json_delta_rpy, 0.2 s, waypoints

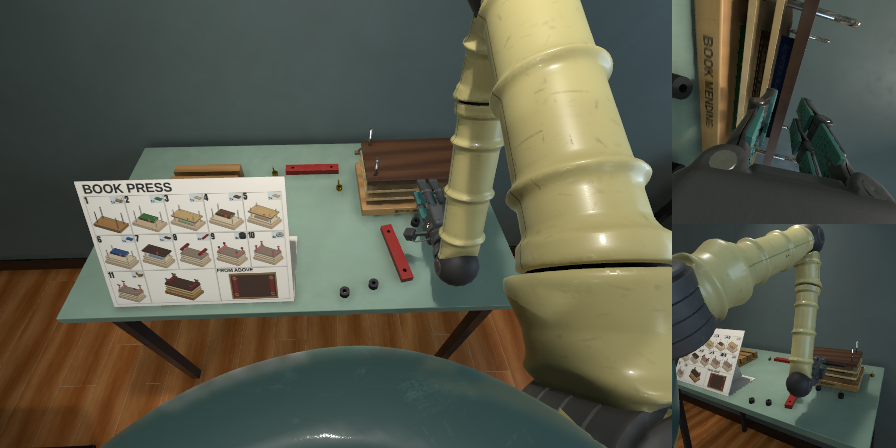R 626 -386 124, 98 -17 -8, 7 -5 100, 29. Head -14 52. Camera 124 -20 722, 60 -15 -78, -25 -97 0

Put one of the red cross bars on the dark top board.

{"arm": {"position": {"x": -7.6, "y": 5.4, "z": -1.3}, "rotation": {"roll": 5.5, "pitch": 6.1, "yaw": 2.3}}}
